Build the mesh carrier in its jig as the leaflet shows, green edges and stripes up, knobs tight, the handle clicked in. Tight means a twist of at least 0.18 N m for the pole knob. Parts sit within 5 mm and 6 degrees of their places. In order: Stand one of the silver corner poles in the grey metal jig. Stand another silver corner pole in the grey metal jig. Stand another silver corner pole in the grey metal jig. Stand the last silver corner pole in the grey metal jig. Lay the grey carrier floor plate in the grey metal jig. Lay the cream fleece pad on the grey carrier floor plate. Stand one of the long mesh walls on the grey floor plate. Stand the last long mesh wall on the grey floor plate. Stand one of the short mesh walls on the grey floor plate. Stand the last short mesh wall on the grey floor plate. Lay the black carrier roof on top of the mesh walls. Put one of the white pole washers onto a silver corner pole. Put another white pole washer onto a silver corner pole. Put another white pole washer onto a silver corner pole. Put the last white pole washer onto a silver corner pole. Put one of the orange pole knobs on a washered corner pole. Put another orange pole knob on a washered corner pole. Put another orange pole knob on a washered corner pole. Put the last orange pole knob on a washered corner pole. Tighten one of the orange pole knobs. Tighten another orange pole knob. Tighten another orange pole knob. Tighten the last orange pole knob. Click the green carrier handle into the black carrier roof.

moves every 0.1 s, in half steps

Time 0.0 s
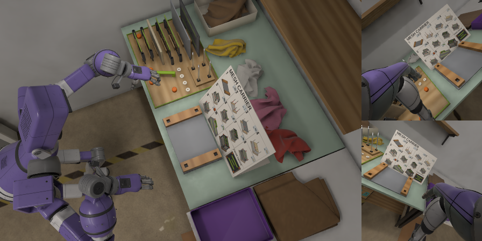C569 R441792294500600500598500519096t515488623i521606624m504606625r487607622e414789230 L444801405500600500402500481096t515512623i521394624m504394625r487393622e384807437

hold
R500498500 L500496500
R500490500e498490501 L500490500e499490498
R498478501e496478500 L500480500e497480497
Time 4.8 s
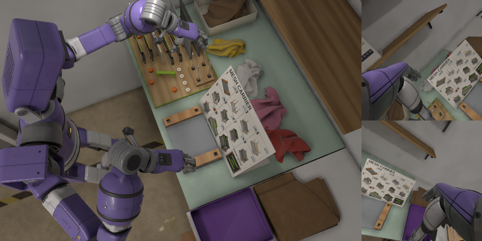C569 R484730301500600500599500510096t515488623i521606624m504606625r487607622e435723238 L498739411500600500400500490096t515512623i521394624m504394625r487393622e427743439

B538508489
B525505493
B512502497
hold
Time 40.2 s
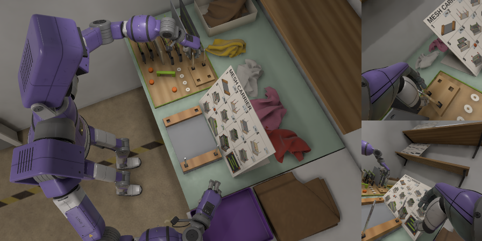C569 R512796290510584554555450567034t515523624i524571625m506571625r490540566e424765240 L498816453500600500400500498020t515471625i524436625m507436625r490460566e399769454

L497522499t500494500i500505500m500505500
Lm500505500
L500502500t500495500i500505500m500505500
Lt500495500i500505500m500505500
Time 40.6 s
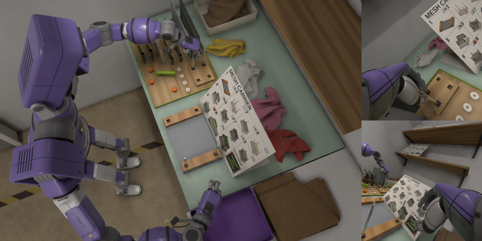C569 R512796290510584554554450567034t515523624i524571625m506571625r490540566e424765240 L497819452500600501400500498009t515465625i524441625m507441625r490460566e399770454

Lt500495500i500505500m500505500
L500496500t500495500i499506500m500506500
L500474500t500498500i499503500m500501500
L500452496t500497498i499501499m499502498r500500499
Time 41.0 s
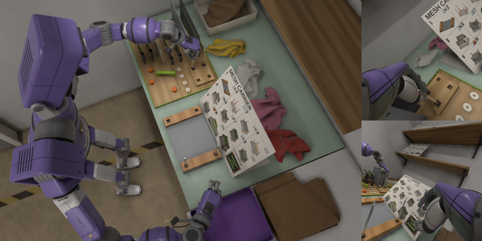C569 R512796290510584554555450567034t515523624i524571625m506571625r490540566e424765240 L497817452500600500400500498001t516462625i524447626m507445626r490460566e399769454

L500448474499500498500t500496498i500499499m499501498r500500498
L497460449498500496500t500494498i500502499m500504498
L493474424495500493500m500504499r500500498
L493486407494500492500
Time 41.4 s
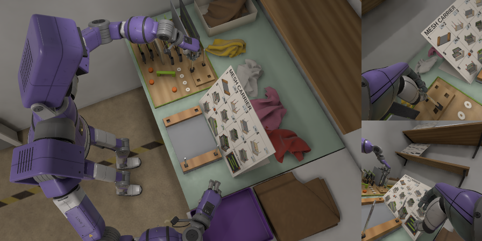C569 R512796290510584554555450567034t515523624i524571625m506571625r490540566e424765240 L497808442503600499400503498000t516460624i524447625m507445626r490460564e398769455

L492494397496500491500
L493496394496500491500
L492498395493500488500
L491498397491500484500
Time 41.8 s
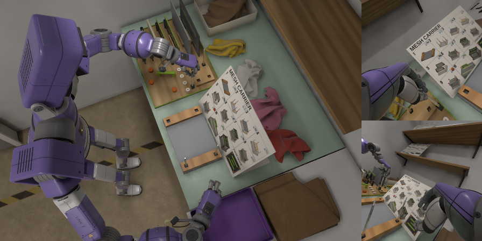C569 R512796290510584554555450567034t515523624i524571625m506571625r490540566e424765240 L496807419511599495401511497000t516460624i524448625m506445626r490460563e398777448

L491500404490500478500
L493504409488500472500
L495508424486500473500
L496510441489500479500
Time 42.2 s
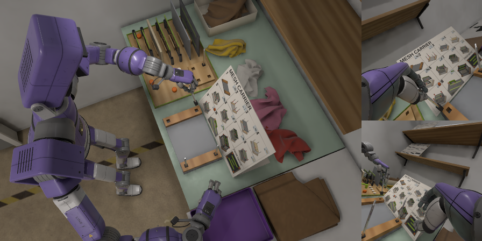C569 R512796290510584554554450567034t515523624i524571625m506571625r490540566e424765240 L495807400529595487404528495000t516460624i524448625m506445626r490460563e392787438

L498516466494500487500
L499520487t499496499i500501500m500504499r500500499
L499518498499502498500
L500510500
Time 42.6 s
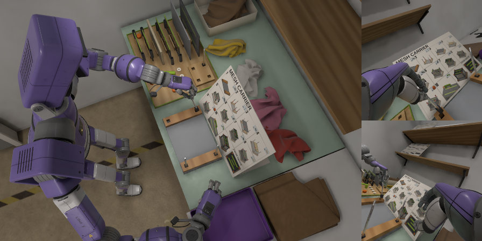C569 R512796290510584554554450567034t515523624i524571625m506571625r490540566e424765240 L495811395534593484406534495000t516460625i524448625m506445626r490460562e389790434

hold
hold
L503502503500504500500
L505504507500508500500
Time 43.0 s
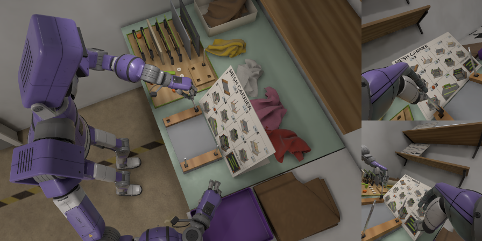C569 R512796290510584554555450567034t515523624i524571625m506571625r490540566e424765240 L495811395534593484406534496000t516460625i524448625m507445626r490460562e389789434

L505506511500508500500
L502506510500508500500
L502506504500506500500
L501506502
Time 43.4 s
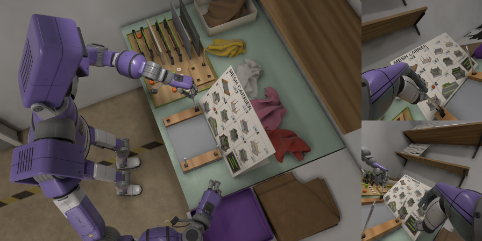C569 R512796290510584554555450567034t515523624i524571625m506571625r490540566e424765240 L496812397533593482406534501000t516460625i524448625m507445626r490460562e390787438

L498506501
L496506502
L494504502
L491502504
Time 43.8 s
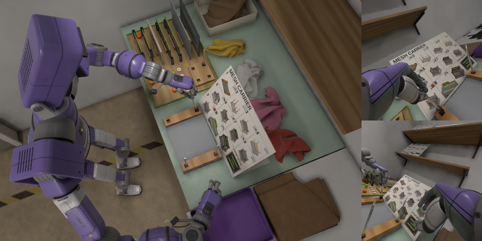C569 R512796290510584554554450567034t515523624i524571625m506571625r490540566e424765240 L495814397533593482406534502000t516460625i524448625m507445626r490460562e389787438

L491502504
L493502503
L500504500501500502500
L507504497504500505500
